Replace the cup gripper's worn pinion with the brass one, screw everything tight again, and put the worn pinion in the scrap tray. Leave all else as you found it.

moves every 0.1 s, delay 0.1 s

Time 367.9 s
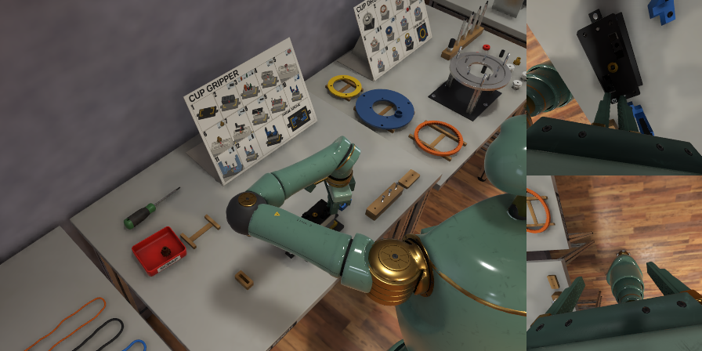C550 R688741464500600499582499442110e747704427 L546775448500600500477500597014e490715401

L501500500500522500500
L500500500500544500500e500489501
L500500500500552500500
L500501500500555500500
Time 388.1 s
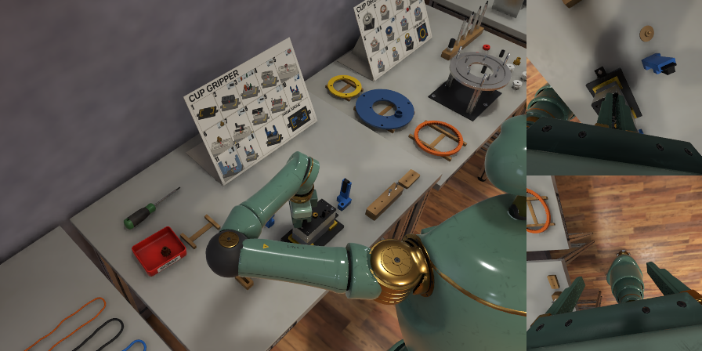C550 R688741464500600499582499442110e747704427 L522774436501600502501498600008e481711374

L499502500500554501500
L499501499501554501500
L499501499501555501500
L500501500501554501500
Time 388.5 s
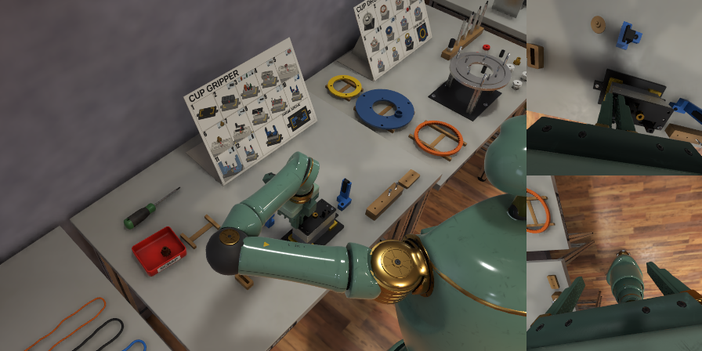C550 R688741464500600499582499442110e747705427 L521775435501600501574499567008e482710374

L500501500500554501500e500496501
L500501500500554500500
L500501500500554500500
L500501500501553501500e500496500
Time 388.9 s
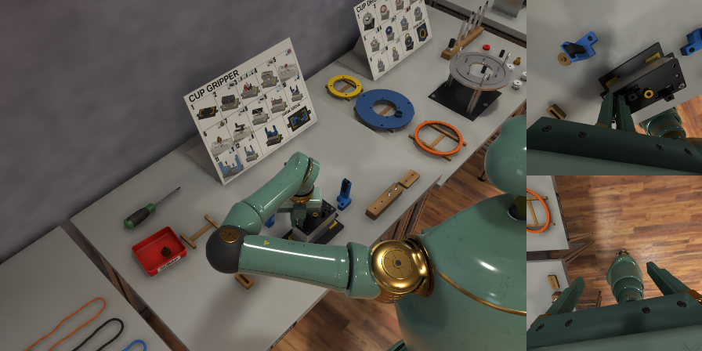C550 R688741464500600499582499442110e747704427 L521775435501600501599499490008e482709375

L500501500501554501500
L500501499500554500500
L500501499500554500500
L499501499501553500500e501494502
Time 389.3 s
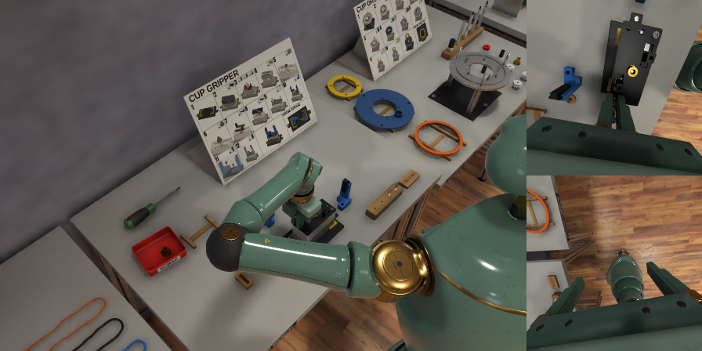C550 R688741464500600499582499442110e747704426 L521775435500600501559501419008e482707375

L499501500501553501500
L500501500500554501500
L499501499500554501500
L499501499501554501500
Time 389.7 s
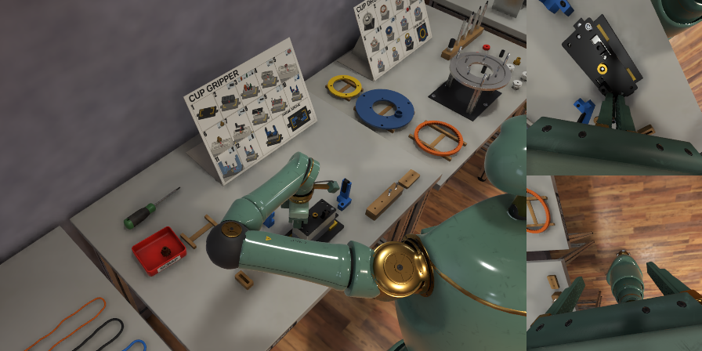C550 R688741464500600499582499442110e747705427 L521775435501600501481501402008e482705375

L499501499501550501500
L499502500500530501500
L499502500500511500500
hold
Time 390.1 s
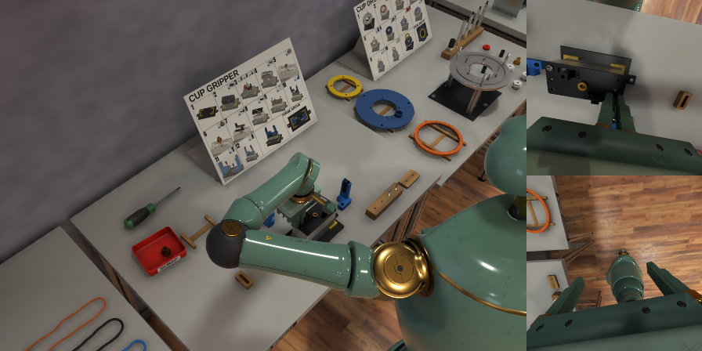C550 R688741464500600499582499442110e747705427 L521775435501600502424502435008e482704375

hold
L499501500499499501514
L499500501499499501506
L500500501
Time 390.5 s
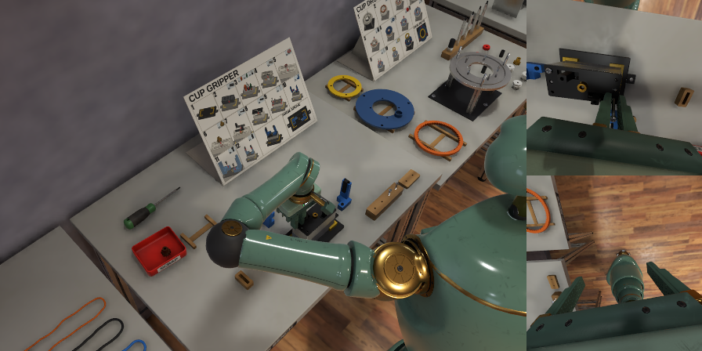C550 R688741464500600499582499442110e747705427 L520775435500600501422501437022e482704376

hold
hold
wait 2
L500500500499477500500e500498502
L500500500499454500500
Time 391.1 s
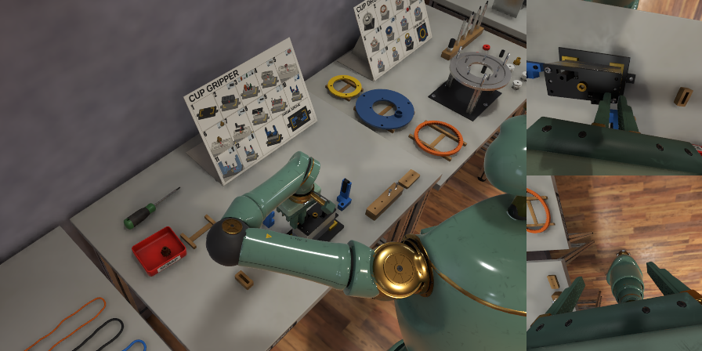C550 R688741464500600499582499442110e747705427 L520775436500600501423501437014e482704376

L500500500500447500500
L500500500501446500500
L500500500501445500500
L500500500500446500500e500502501
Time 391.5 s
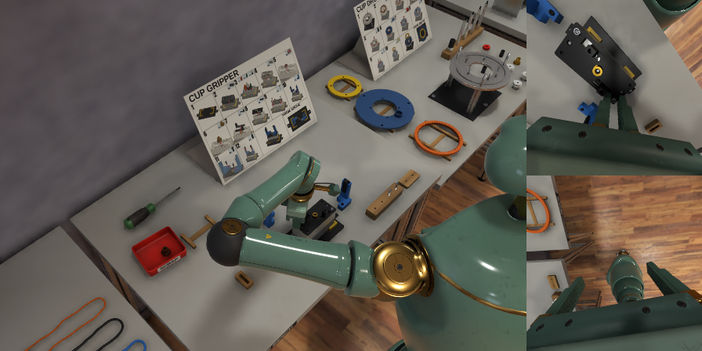C550 R688741464500600499582499442110e747705427 L520775435500600500488500401014e482705376

L501500501500445499500
L501500500500446499500
L500500499500446500500
L500500499500446500500
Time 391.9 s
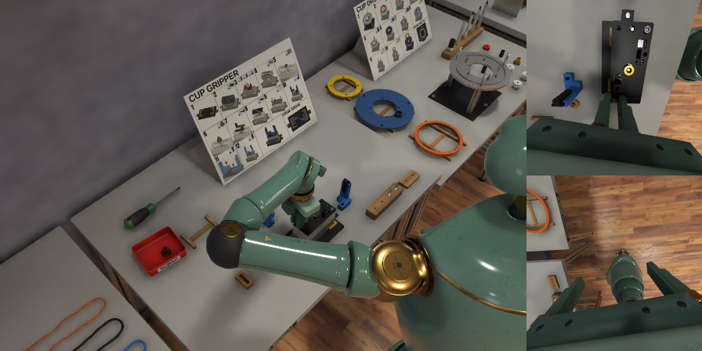C550 R688741464500600499582499442110e747705427 L521775435500600500565500424014e482707376

L500500500500446500500e500502500
L500500500500446500500
L500500499500446500500
L499500499500445500500
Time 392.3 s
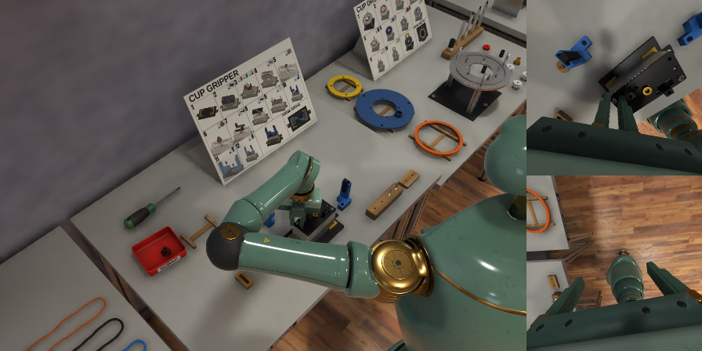C550 R688741464500600499582499442110e747704427 L521775435500600500600500496014e482708376

L500500500500446501500
L500500499500446501500e500501501
L500500499500446500500
L500500499500446500500
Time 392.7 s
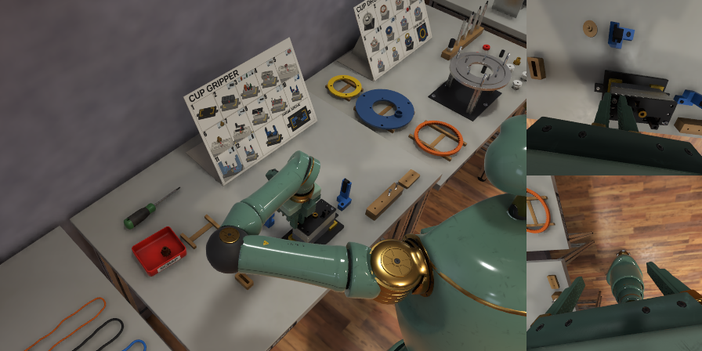C550 R688741464500600499582499442110e747705427 L521775435500600500569500572014e482710375

L500500500500446500500
L500500500500446500500
L500500500500446500500e500501500
L501500500500450500500
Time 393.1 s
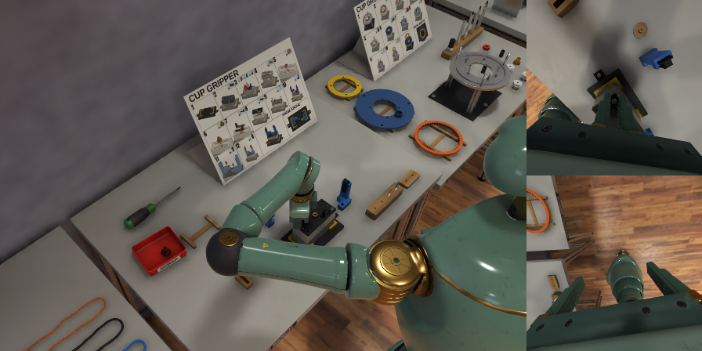C550 R688741464500600499582499442110e747705427 L521775436500600500493500600014e482712375

L501500500500469500500
L500500500500494500486
L501499500500521499500
L501499500500544499500
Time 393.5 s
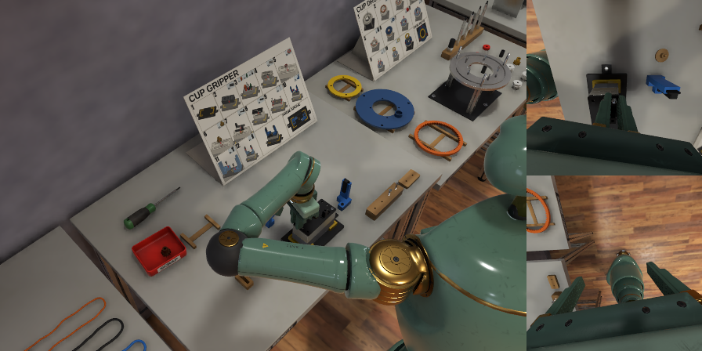C550 R688741464501600499582499442110e747705427 L521775436500600500450500586008e482712375

L501499500500553500500
L501499500500555500500
L501499500500555500500e500493501
L501499500500554500500
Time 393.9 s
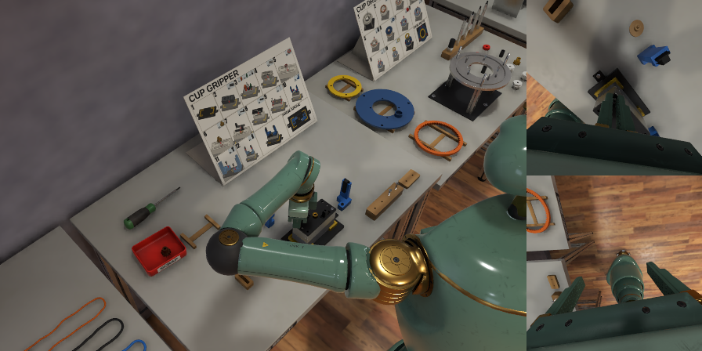C550 R688741464501600499582499442110e747705427 L521775436500600500521500598008e482712375

L501499499500554500500
L500500499500554500500
L500500499500554499500
L501500499500554499500
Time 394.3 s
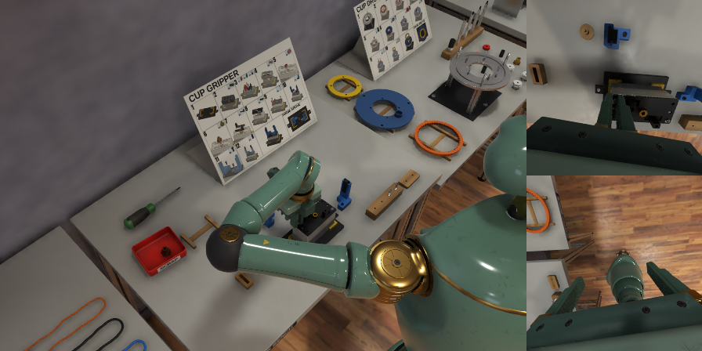C550 R688741464501600499582499442110e747705427 L521775435499600500587501550008e482710376

L500500499500553500500e500494500
L500500499500553500500
L500500499500554500500
L499500499500554500500
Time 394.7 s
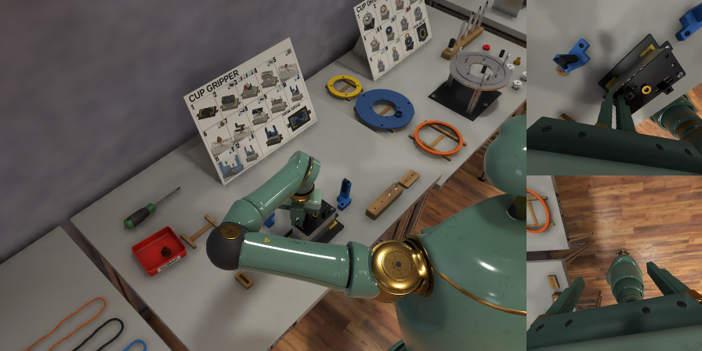C550 R688741464500600499582499442110e747705427 L521775435500600500595500470008e482708376

L499500498499554500500
L498500498500554501500e501495501
L498500499500553501500
L498500499500553501500
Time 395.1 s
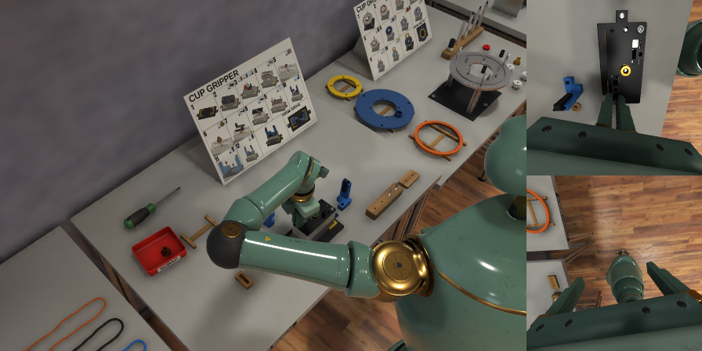C550 R688741464500600499582499442110e747705427 L521775435500600501542501409008e482706376

L498500500500554501500
L498500500500554501500
L498500501500554500500e500493502
L498499501500550500500
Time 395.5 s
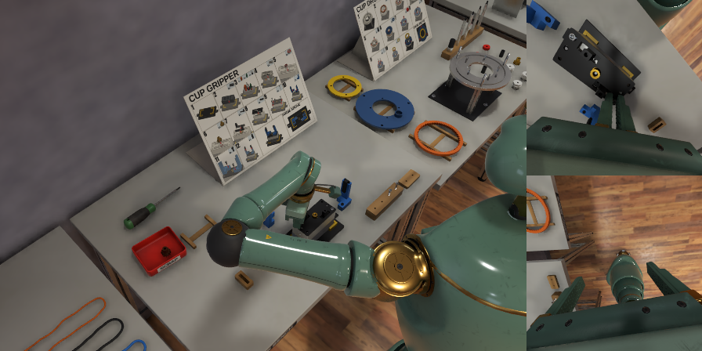C550 R688741464500600499582499442110e747704427 L521775435500600500461500408008e482705376

L498499501501530501500
L498499501501510501500
hold
hold
